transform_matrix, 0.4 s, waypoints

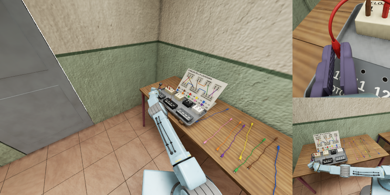R 916 90 114, 89 -40 -23, -41 -91 -1, 9. Base. Camera 25 190 739, 76 5 -65, 6 -100 0
matrix: 0.206 -0.408 0.889 0.916 -0.100 -0.913 -0.396 0.090 0.973 -0.007 -0.229 0.114; gripper: 0.009
base: 0.000 0.000 0.000

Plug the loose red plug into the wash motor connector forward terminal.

matrix: 0.207 -0.406 0.890 0.916 -0.099 -0.914 -0.394 0.090 0.973 -0.007 -0.229 0.100; gripper: 0.000
